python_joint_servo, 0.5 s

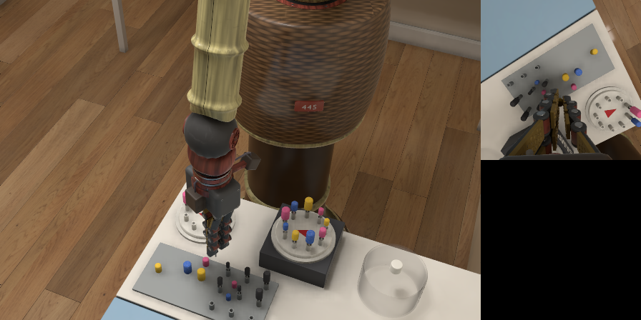R joints 24 32 40 93 2 14 27, 490 -198 118, 1 0 -100, -79 -62 -1, 6. Torso joints 416. Camera 1174 -181 1058, -69 3 -73, 3 100 1
arm.servo_j([0.413, 0.566, 0.691, 1.620, 0.031, 0.250, 0.464])
arm.gripper.move(0.006)
torso.move(0.416)

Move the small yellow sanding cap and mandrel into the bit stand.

arm.servo_j([0.490, 0.486, 0.806, 1.807, 0.054, 0.037, 0.683])
arm.gripper.move(0.000)
